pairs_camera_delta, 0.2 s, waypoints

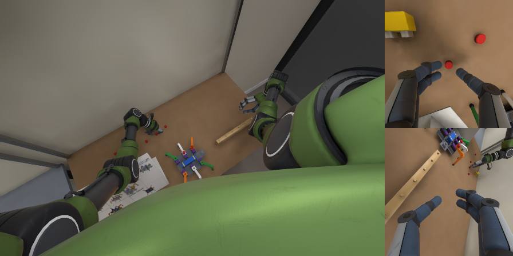R 308 -114 934, -77 45 46, -64 -51 -58, 27, tips 0 -22 146, 12 21 147, -12 22 147. L -246 31 1032, 0 38 92, 100 6 -2, 27, tips 0 23 145, 12 -22 147, -12 -21 146. Base. Camera 1006, 0 -38 -93

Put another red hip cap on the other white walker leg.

R: position x=+0 y=+0 z=+1 grip=+1 thumb thumb_x=+0 thumb_y=+0 thumb_z=-1 index index_x=+0 index_y=+0 index_z=+0 middle middle_x=+0 middle_y=+0 middle_z=+0 | L: position x=+1 y=+3 z=+10 rotation rx=-0.3 ry=+0.2 rz=+0.4 grip=+1 thumb thumb_x=+0 thumb_y=+0 thumb_z=+0 index index_x=+0 index_y=+0 index_z=+0 middle middle_x=+0 middle_y=-1 middle_z=+0 | base forward=+0 left=+1 turn_left=+0.0
